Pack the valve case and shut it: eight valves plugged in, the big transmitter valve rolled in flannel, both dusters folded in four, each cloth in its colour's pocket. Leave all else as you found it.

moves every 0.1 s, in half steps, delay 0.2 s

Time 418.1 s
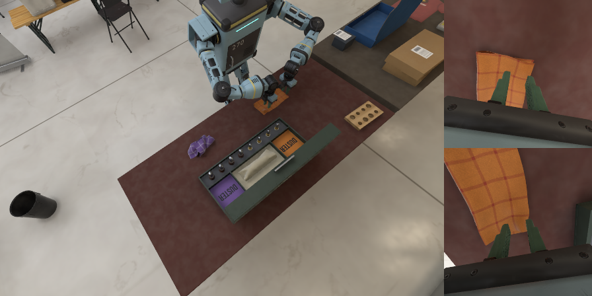C563 R550796480500600500562500421029e478729456 L584796508500600500561500421028e625723572

R493496503502466500500 L517450497490500512500e521478532
R491496505502462500500 L521448498489500514500
R491494503500462500500 L523446496489500514500
R491498503500464500500 L525448496489500514500
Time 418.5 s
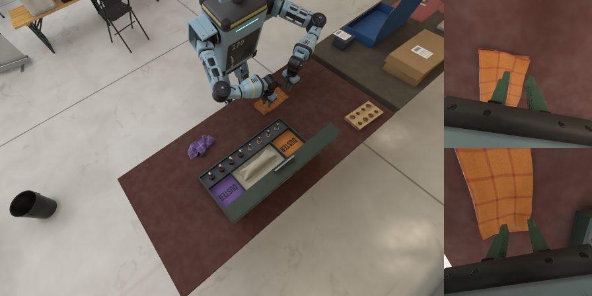C563 R549796480500600500575500433034e477728455 L586788508494600495561500421028e628719576

R491498503500464500506 L525448496489500516500
R491498503500464500500 L527450495489500516500
R491498503500462500500 L529450495489500514500
R491500503500462500500 L525460496490500512500
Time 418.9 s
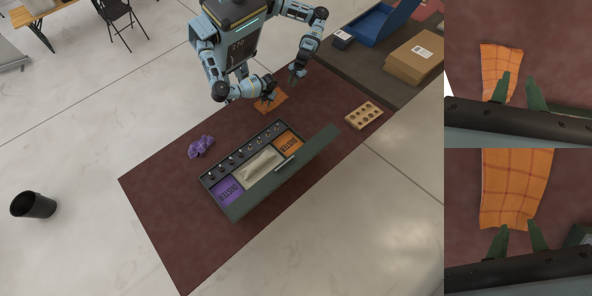C563 R547795481500600500590500457036e476726454 L592777507483598487561500421028e632715585

R493500503500464500500 L517472497492500509500
R493500503500464500500 L509488497497500506500
R493502503500462500500
R493504503500464498504
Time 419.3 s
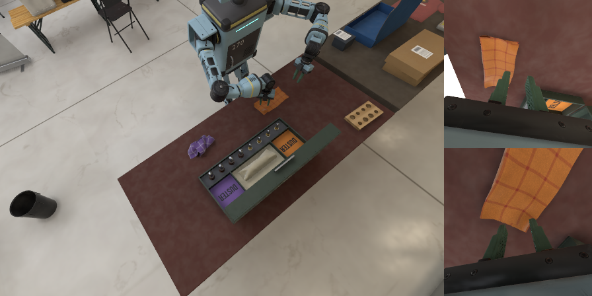C563 R546794481500600500599500484040e475725453 L597768506474594480561500421028e634713591

R493504503500464498503 L500500500
R493504503500464500500
R493506505500464500500
R493508505502462500500
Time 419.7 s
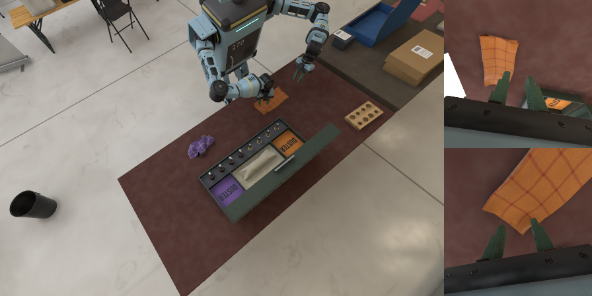C563 R544795482501600500599499512043e474724453 L597767506473594480561500421028e634713592

R493508503502462498500
R496508501500464498506
R498510502500464500503
R500514502500468500500
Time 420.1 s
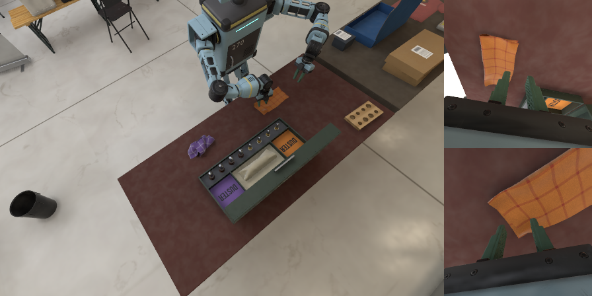C563 R543796483501600501592498539043e473723452 L597767506473594480561500421028e634713592

R500518502500476498500
R498526500500486498500
R498530500
R500526500
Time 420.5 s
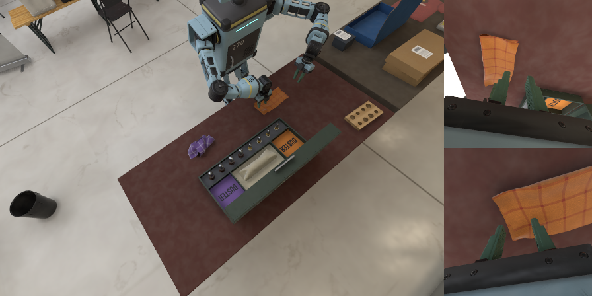C563 R542799483502600501581498559046e473723453 L597767506473594480561500421028e634713592

R502518500
R500508500
R500502500
hold
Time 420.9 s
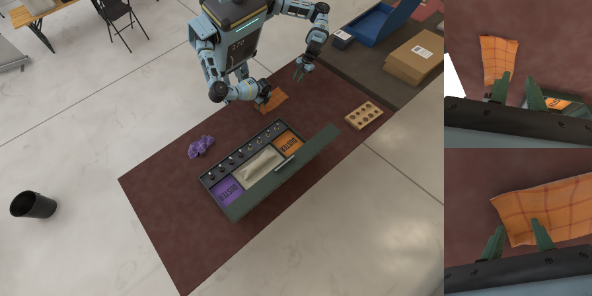C563 R542805483502600502579498561046e474726454 L597767506473594480561500421028e634713592

hold
hold
R500508500
R500514498
R500514498
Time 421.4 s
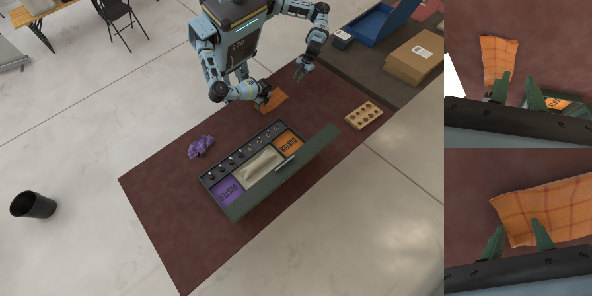C563 R542805483502600501579498561046e474726454 L597767506473594480561500421028e634713592

R502510500
R500508502
R500508502
hold
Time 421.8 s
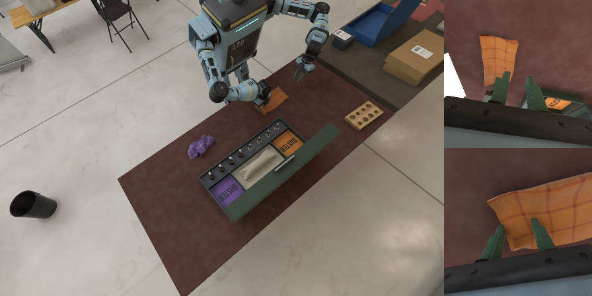C563 R542807483502600501579498561046e474727454 L597767506473594479561500421028e634713592

R500508502500500500496
R502508502
R503508505502500500492
R505508505
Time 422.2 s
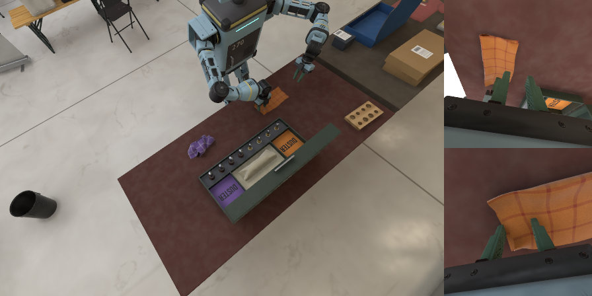C563 R542807483501600501579498561042e474727454 L597767506473594480561500421028e634713592

R505508505500500498496
R505508505500500498500
R505508505502500500495
R507508507
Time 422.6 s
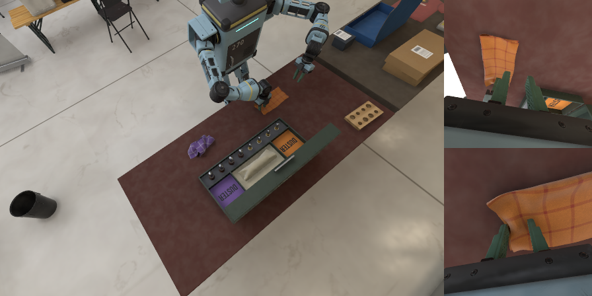C563 R543808483501600501579498561034e475728455 L597767506473594480561500421028e634713591

R507508507500500498496
R505508507
R505508507502500498495
R505508507e508498501
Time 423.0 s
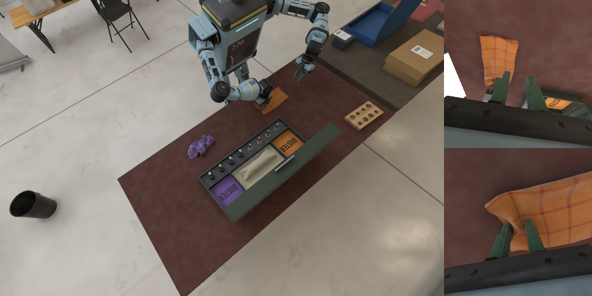C563 R544807484501600501579499561026e476728455 L597767506473594480561500421028e634713591

R505508507500498500495e508498501
R505508507
R505508507502500500496
R507508507
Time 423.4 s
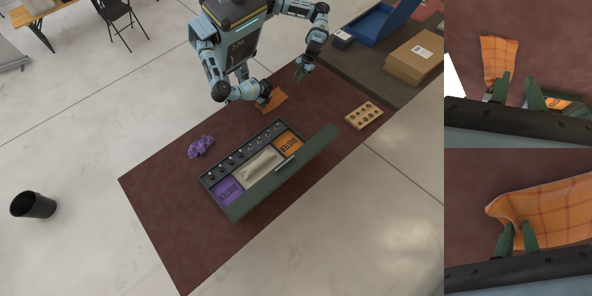C563 R545807485501600500579499561017e477727455 L597767506473594480561500421028e634713592

R507508507502500498496
R507506507
R505506507500500500497
R505508507
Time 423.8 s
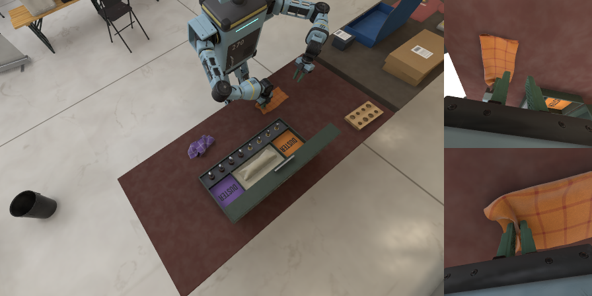C563 R546807485501600501579498561010e478727455 L597767506473594480561500421028e634713592

R505508505
R505508505
R505506505
R505506505
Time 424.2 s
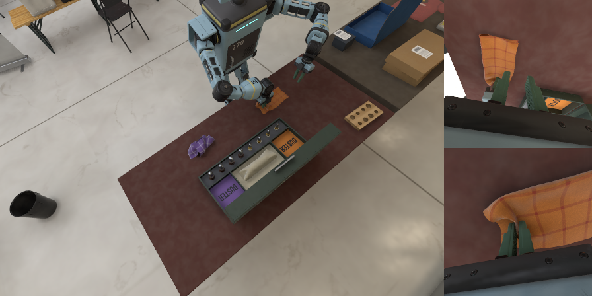C563 R546807486501600500579499561006e479727456 L597767506473594479561500421028e634713592

hold
hold
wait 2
R498506500502500498505
R492504497502500498511
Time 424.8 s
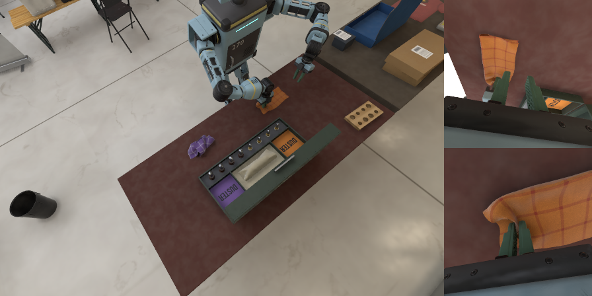C563 R547807486501600501579499561006e480728456 L597767506473594480561500421028e634713592

R490504496
R493504495500500500505
R493504495
R493504495500500502506
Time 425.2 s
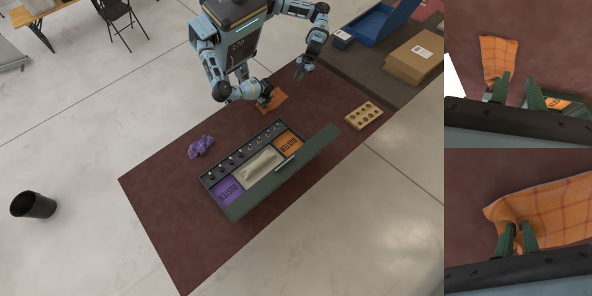C563 R546807486502600502579497561021e478728455 L597767506473594479561500421028e634713592

R493504495
R493504495500500500505
R491504494
R490506496500500500506
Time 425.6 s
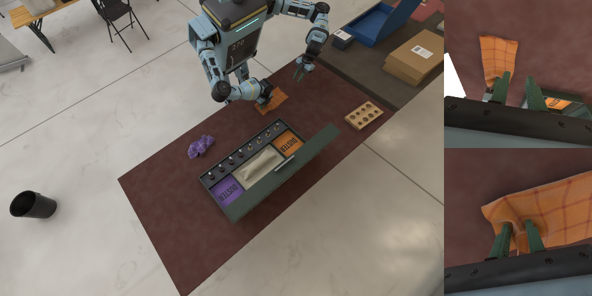C563 R545807485502600501579498561032e477727455 L597767506473594479561500421028e634713592

R492506497
R491506494500500502506
R491506494
R491504492500500500505
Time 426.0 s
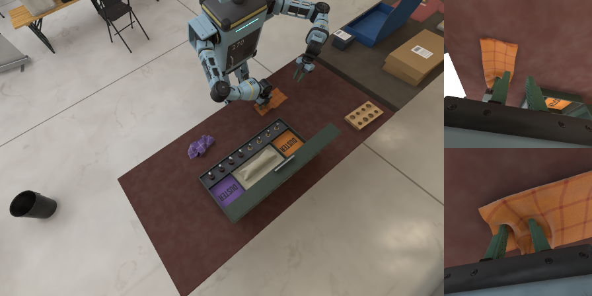C563 R544807484502600501579497561043e476727455 L597767506473594479561500421028e634713592

R491504492
R493504495
R494504497
hold
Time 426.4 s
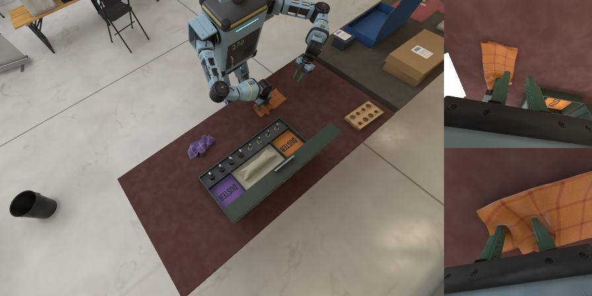C563 R543807483502600501579498561047e475727454 L597767506473594480561500421028e634713592

hold
R498504500497500504500
R498502500495500507500
R498500500494500509500
R498500498495500507500
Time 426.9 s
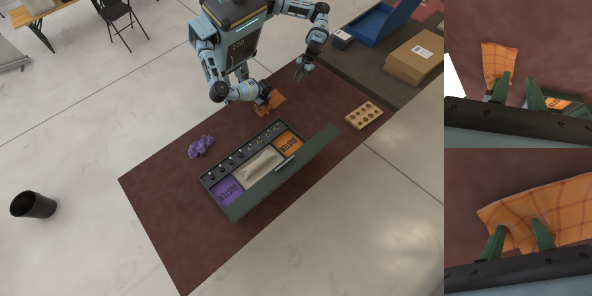C563 R543807483501600501579499561048e475727454 L597767506473594479561500421028e634713592

R494500497497500506500
R492502497
R491502494
R491502494
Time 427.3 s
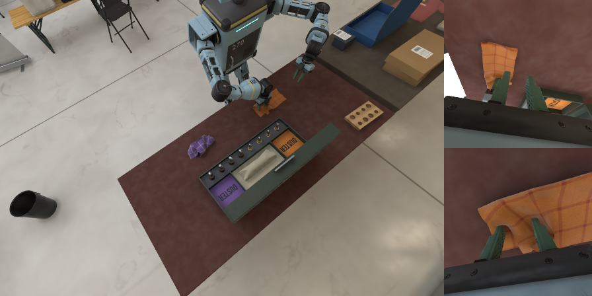C563 R542807483496600497579505561048e478726455 L597767506473594479561500421028e634713592

R493502495
R493502495
R491502494
R491502494
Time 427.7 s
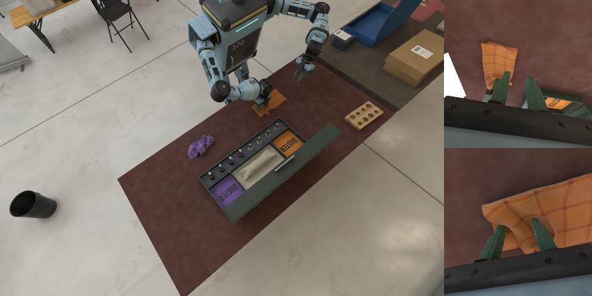C563 R541807482496600497579505561048e476726454 L597767506473594479561500421028e634713592

R493502495
R493502495
R493502495
R493502495
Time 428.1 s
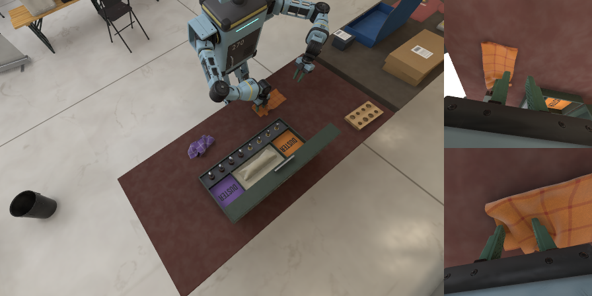C563 R539807481496600497579505561048e474725454 L597767506473594479561500421028e634713592

R493502495
R493502495
R494498497503500496500
R498494500505500493500
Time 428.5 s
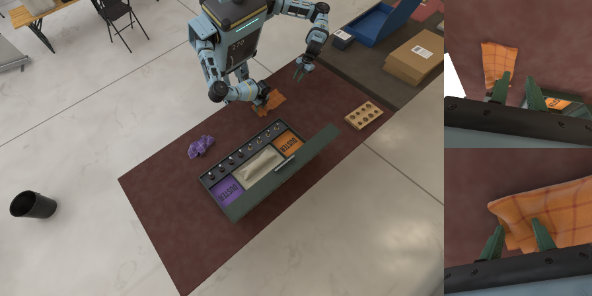C563 R538807480496600497579505561048e473725453 L597767506473594479561500421028e634713592

R502492500506500491500
R502490500505500493500
R502492500505500495500
R502494500503500496500
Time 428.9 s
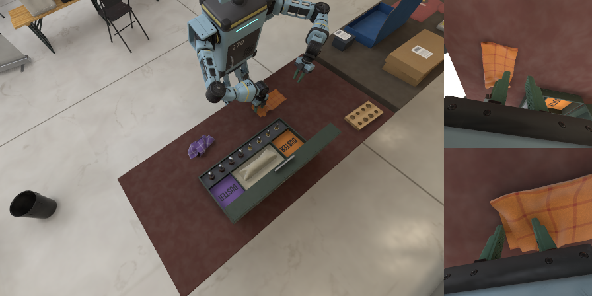C563 R537806479500600500579500561048e469725452 L597767506473594480561500421028e634713592

hold
hold
hold
R502504502
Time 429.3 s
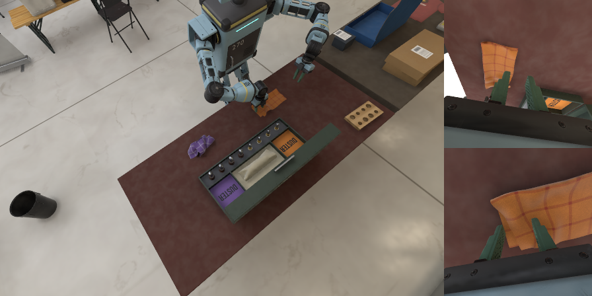C563 R537805479503600502579496561048e468725452 L597767506473594479561500421028e634713592

R504508503
R504512503500500502500
R502512502
R500510500
R500508500
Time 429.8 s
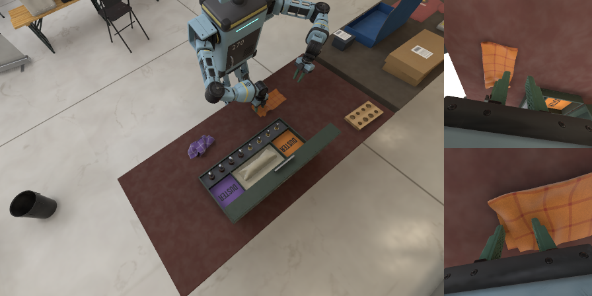C563 R538806480503600502579496561048e469725452 L597767506473594480561500421028e634713592

R500508500
hold
hold
R500508500500500500496
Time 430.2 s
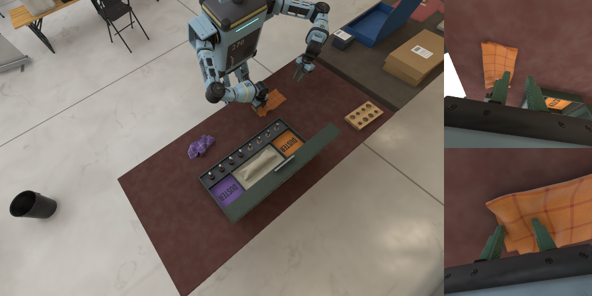C563 R538807480502600502579497561048e469726453 L597767506473594479561500421028e634713592

R502508500
R506508503500500498496
R505508505
R505508505502498498495
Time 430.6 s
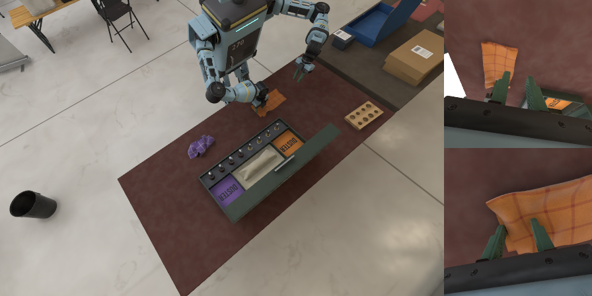C563 R538807480501600501579498561044e470726453 L597767506473594480561500421028e634713591

R507508505
R507508505503500496496
R507508505
R505508505503500496495
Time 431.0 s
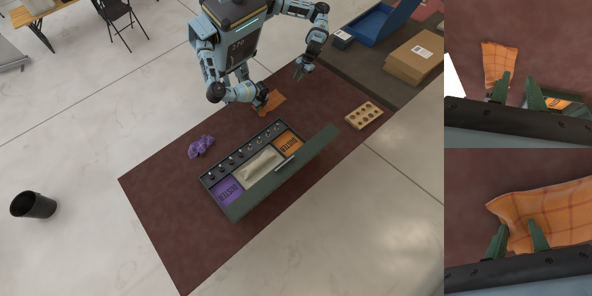C563 R539807480501600501579498561036e471726453 L597767506473594480561500421028e634713591

R507508507
R507508507503500496495
R507508507
R505508505
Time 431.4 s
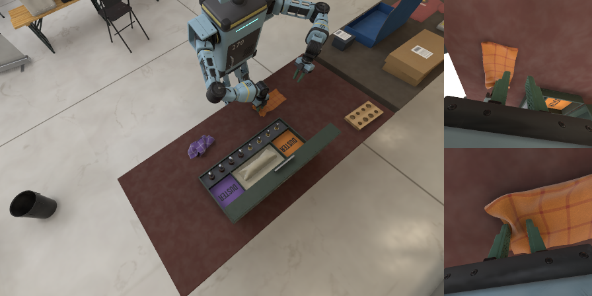C563 R539807481502600502579497561029e471726453 L597767506473594480561500421028e634713591

R505508505
hold
hold
hold
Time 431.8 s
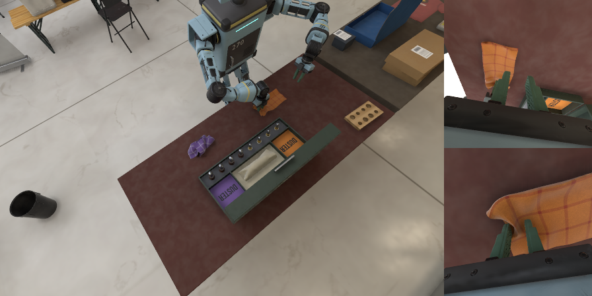C563 R540807481503600502579496561024e471727453 L597767506473594480561500421028e634713592

R503508505503500496496
R505508505503500496491
R505508507503500496500
R507508507505498497496
R505508505505498495500
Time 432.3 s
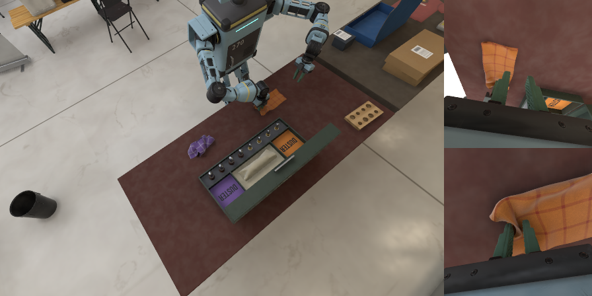C563 R540807482504600503579495561016e471727453 L597767506473594480561500421028e634713592

R505508505505500495496
R505508505503500494500
R505508507503500494497
R505508507
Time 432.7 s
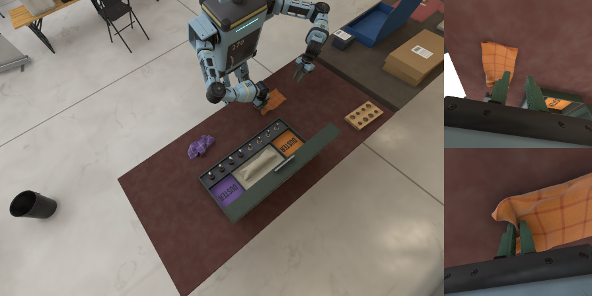C563 R541807482506600505579492561009e470727453 L597767506473594479561500421028e634713592

R503510505
R503510507502500500500
R503508507
hold
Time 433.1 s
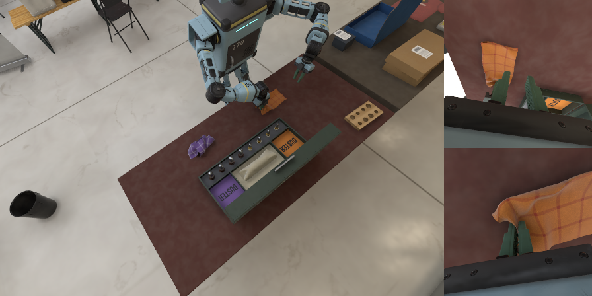C563 R542807483508599505579490561004e470727453 L597767506473594479561500421028e634713592

hold
R501508504
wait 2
R501506504
R501504504
R501500504
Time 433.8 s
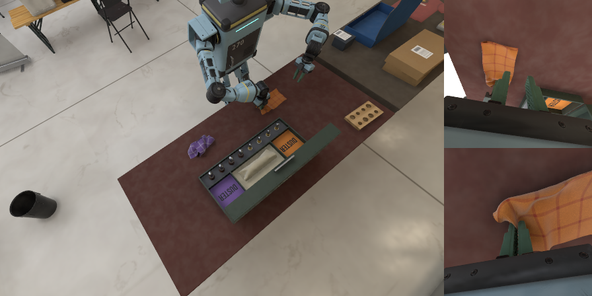C563 R542807483508600506579490561004e470727453 L597767506473594480561500421028e634713592

R502494502
R502486500497500504500
R500478500495500507500
R500476500494500509500
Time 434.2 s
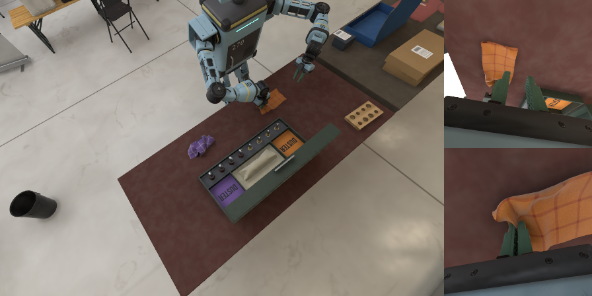C563 R543806483508600506579490561003e470727453 L597767506473594479561500421028e634713592

R500476500494500509500
R500480500495500507500
R500484502495500505500
hold
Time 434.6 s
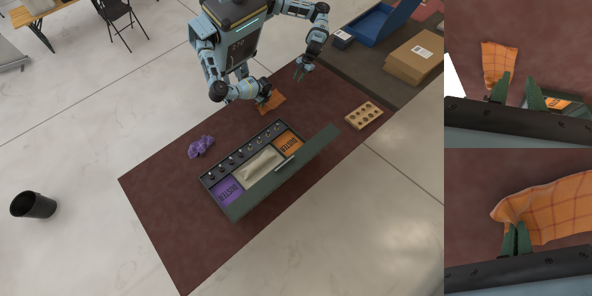C563 R543801484502600501579498561003e474724453 L597767506473594479561500421028e634713592

hold
hold
hold
R498506500
R496512497
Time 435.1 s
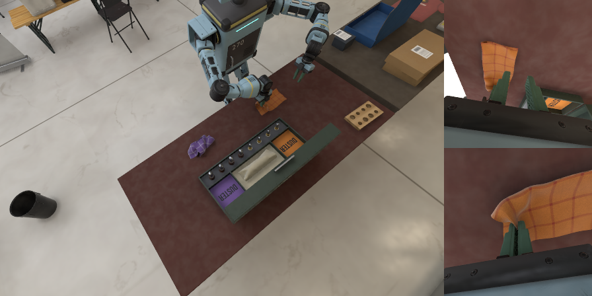C563 R543800484500600500579500561003e475723453 L597767506473594480561500421028e634713592

R494520497
R495524495
R493524495
R491520494500500500516
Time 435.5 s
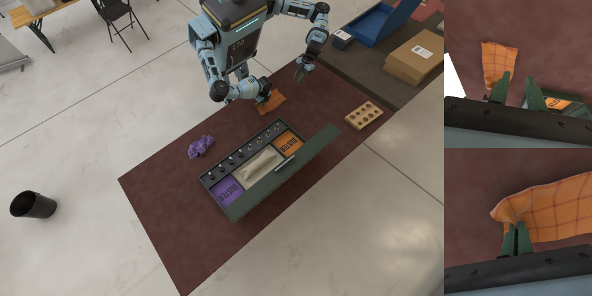C563 R542803483500600500579500561003e475724453 L597767506473594479561500421028e634713592

R487512492
R486506489500500500522
R486500489
R487494492
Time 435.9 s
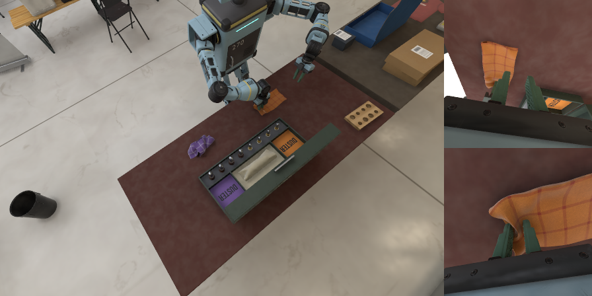C563 R540806481500600500579500561026e473726453 L597767506473594479561500421028e634713592

R489478492
R489464494
R489460496504506501500
R486464498508514501504
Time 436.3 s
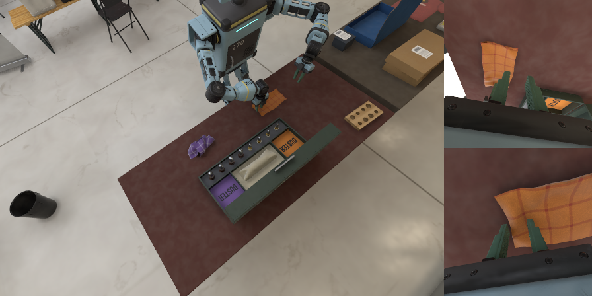C563 R537803480500600500579500561032e470724452 L597767506473594479561500421028e634713592

R486472500512522502500
R486478500515528505505
R486482500517532505500
R484484499517534505503 L498500500500500500504
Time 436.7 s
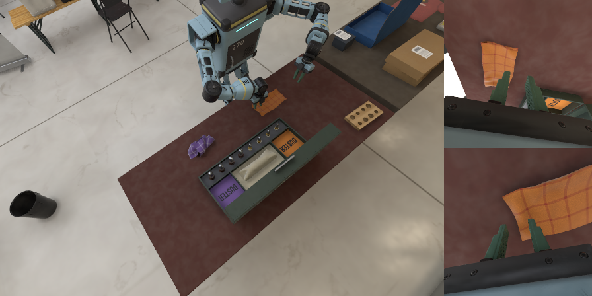C563 R534796479499600506586497551038e465721450 L597767506473594479561500421028e634713592

R484486501516532503500e472494497 L488504500500500498500
R482486501516532503503 L476508500503500496500
R482486499518532503500 L462512497505500495500
R484490501518532503500 L450516495505500493500
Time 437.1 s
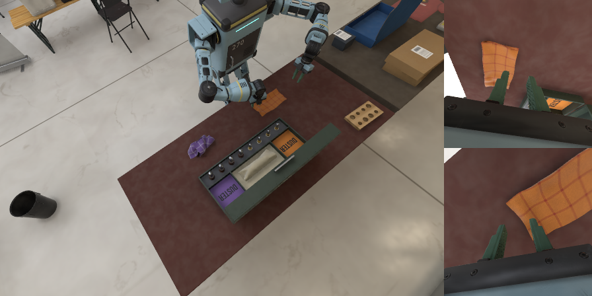C563 R530792479500598520597495525044e458720449 L595768506474595480561500421032e633713590

R484490499517532505500 L448518495506500491500
R484490501517532505505 L448518495508500491504e488500455
R484492501518532503500 L450518493508500491500e484500453
R484496499518532503500 L449520491506500491500e482504452
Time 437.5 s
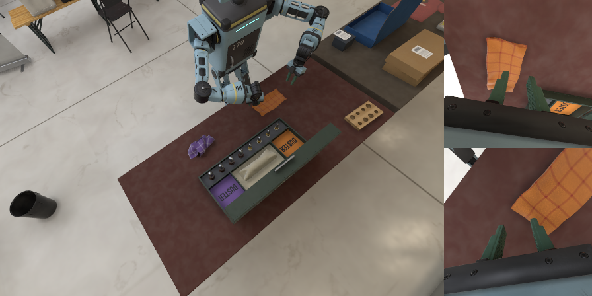C563 R527790479503595531600496503049e452720449 L585771505479596484561500421032e632715584

R486496500518532499500 L448522493505500493500
R486498502519530497505 L448524493507500493504
R487496502520526491500 L450522493506500491500
R490496500523524486503 L450522493505500493500
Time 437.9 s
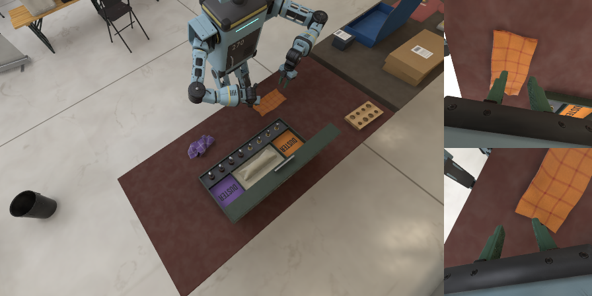C563 R524789479511590542598499478054e444721450 L574776503485598489561500421040e628715574

R488498500523526486500 L451524491505500495500
R488496500523526486503 L451526489505500495504
R488496500523524486500 L451526489505500495500
R488496498523524484503 L451526489503500494503
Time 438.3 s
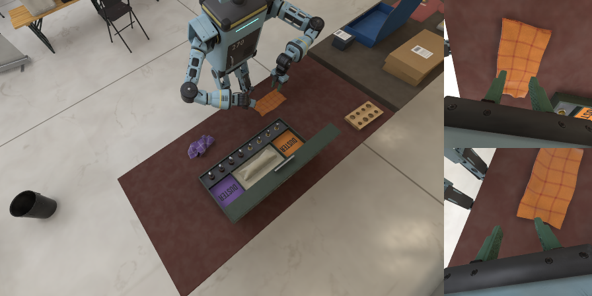C563 R521788479528580553591495459060e433723452 L564781502490599493561500421044e622718564

R489496496523526484500 L453526490503500494500
R489496496523526486503 L453526488503500494500
R488494498523526486500 L454528486503500494500
R488494498523526486503 L454530486505500495504
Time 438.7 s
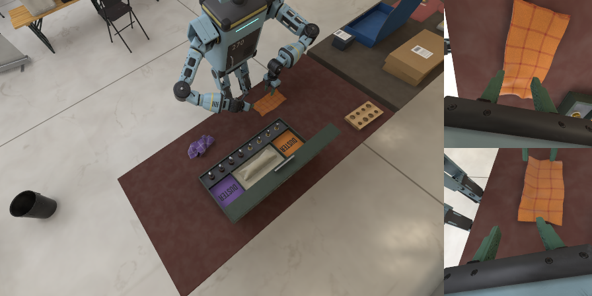C563 R519787479547566558581494442066e422724457 L553787499494600496561500421047e614722554

R489494496523524486500 L456528486505500495500e456510464
R489496494521524485500 L458528487503500494500e455508468
R490496496519520487500 L466524488
R492496499514514490500 L475516492500500498500
